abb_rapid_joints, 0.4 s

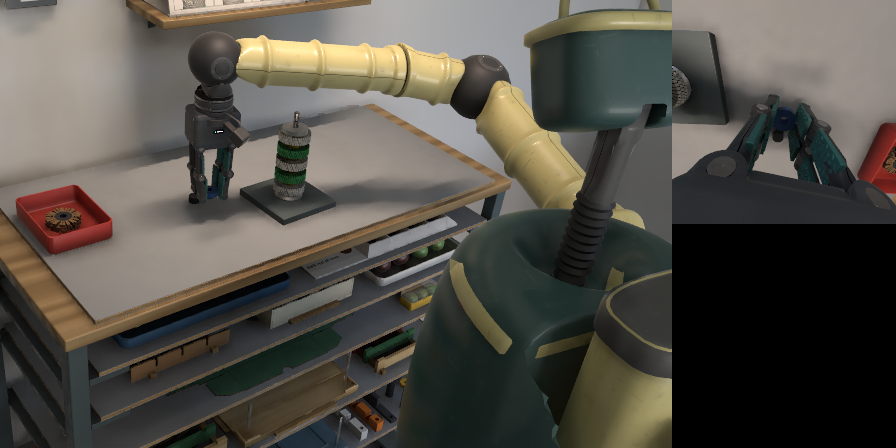R joints 105 7 93 90 -76 -95 -97, 658 225 71, 0 0 -100, -2 100 0, 25. Torso joints 456. Camera -475 659 756, 73 -45 -52, -46 -88 12
MoveAbsJ [104.6,6.7,92.9,89.9,-75.6,-94.5,-97.0], vmax, fine, tool0;
g_MoveTo 24.6;
Set_torso [455.5];

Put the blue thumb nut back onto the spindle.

MoveAbsJ [110.4,5.9,94.8,85.7,-70.2,-98.0,-110.4], vmax, fine, tool0;
g_MoveTo 0.3;
Set_torso [453.7];
